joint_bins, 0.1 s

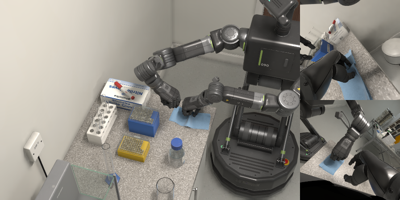R joints 70 60 -27 79 106 -115 -65, 447 -403 133, 0 0 -100, 1 100 0, 22, tips 15 21 124, 15 72 126, 7 43 74, -10 40 66, -21 39 59. L joints 86 -22 -80 63 78 -61 -8, 381 -324 15, 4 0 -100, 0 100 0, 7, tips 15 -31 125, 15 -63 126, 7 -43 74, -10 -40 66, -21 -39 60. Torso joints 220. Camera 1657 -25 1650, -61 -24 -76, -32 95 -4

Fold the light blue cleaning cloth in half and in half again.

128 128 128 128 128 128 128 58 128 128 128 128 128 128 128 128 128 128 128 128 128 128 128 128 128 128 128 128 128 128 0 128 127 128 128 129 128 128 128 128 128 128 128 128 128 128 128
